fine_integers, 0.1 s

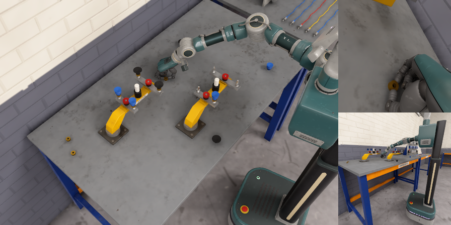R 727 -76 855, 0 0 -100, 85 52 0, 6, tips 18 31 106, 18 61 107, 7 44 71, -10 40 63, -21 40 57. Base. Camera 151 895 2155, 29 -50 -82, -88 -48 -2
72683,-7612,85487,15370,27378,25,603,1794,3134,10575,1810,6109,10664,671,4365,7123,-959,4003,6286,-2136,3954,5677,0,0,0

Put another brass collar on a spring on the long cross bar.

72653,-7582,85403,15257,27458,31,727,1694,2934,10575,1810,6109,10764,670,4367,7269,-961,4008,6420,-2135,3956,5810,-1,-3,2
